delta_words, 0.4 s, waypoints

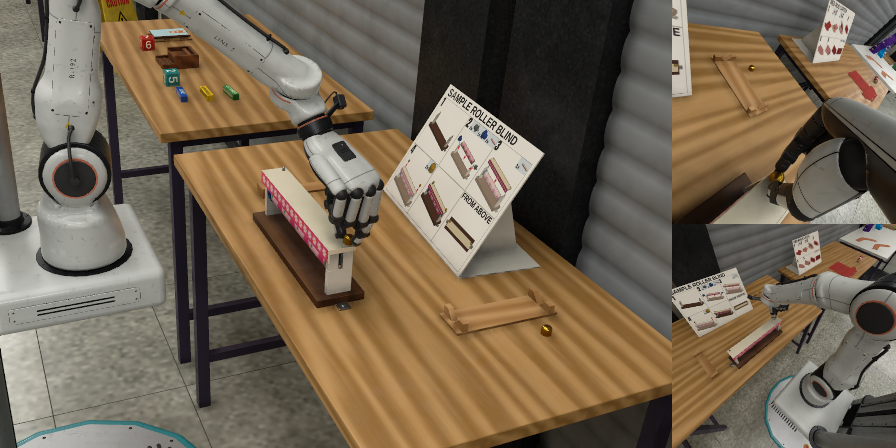R 62 735 1348, -2 100 -1, 76 1 -64, 5, tips 21 47 176, 22 83 178, 9 64 89, -14 60 80, -31 60 73. Base. Camera 879, 2 47 88, 100 -5 0

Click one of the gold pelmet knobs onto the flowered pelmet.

R up 5 near 1 close 5t501507498i501493498m500500500r500500500l501500500 B500500500
